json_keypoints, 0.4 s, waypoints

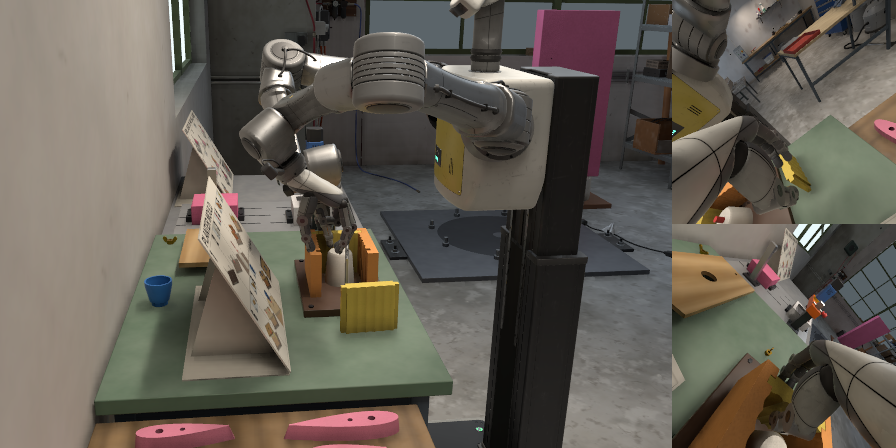R 383 -76 904, -17 1 -98, -2 -100 -1, 37, tips 14 24 134, 26 77 136, 7 77 135, -11 44 68. L 425 239 1002, 0 0 -100, 100 -3 0, 35, tips 14 -25 134, 26 -76 136, 7 -76 135, -11 -43 71. Base. Camera 564 1466 1448, -12 -94 -31, -99 12 1
{"right": {"points": [403.8, -77.6, 1021.9, 383.5, -47.9, 903.9, 382.1, -104.9, 903.6], "thumb": [14.2, 23.9, 133.8], "index": [26.1, 77.3, 135.8], "middle": [7.4, 77.0, 135.3], "ring": [-10.7, 43.6, 68.3]}, "left": {"points": [424.6, 239.8, 1121.6, 452.2, 238.7, 1001.6, 397.7, 240.1, 1001.5], "thumb": [14.4, -25.1, 134.3], "index": [26.1, -76.0, 135.8], "middle": [6.9, -75.7, 135.3], "ring": [-10.8, -43.1, 71.0]}, "base": [0.0, 0.0, 0.000]}

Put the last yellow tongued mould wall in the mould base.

{"right": {"points": [403.6, -77.9, 1029.2, 383.3, -48.6, 911.2, 382.0, -104.9, 910.9], "thumb": [13.7, 24.2, 133.8], "index": [26.3, 77.1, 135.3], "middle": [6.4, 76.9, 135.3], "ring": [-10.7, 43.7, 71.1]}, "left": {"points": [423.2, 238.6, 1120.5, 451.2, 238.9, 1000.5, 395.4, 238.4, 1000.5], "thumb": [14.4, -23.6, 134.3], "index": [26.0, -77.5, 135.8], "middle": [6.9, -77.2, 135.3], "ring": [-10.8, -43.2, 70.6]}, "base": [0.1, 0.1, 0.000]}
